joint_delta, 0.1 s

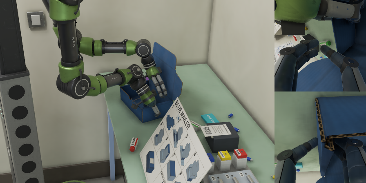R joints -22 -5 88 -43 -77 -55, 488 -143 30, 40 9 -91, -9 99 6, 5, tips 0 -10 141, 12 13 145, -12 11 146. L joints -28 14 77 6 -71 -76, 529 -141 126, 3 -80 -60, 36 57 -74, 3, tips 0 9 145, 12 -11 146, -12 -11 146. Torso joints 758. Base. Camera -297 -1551 1043, 39 79 -48, 90 -44 0

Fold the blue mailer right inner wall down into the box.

R494502497500497506495t500501500i500499500m500498499 L501549378582552453497t500497500i500504500m500504500 B500500500
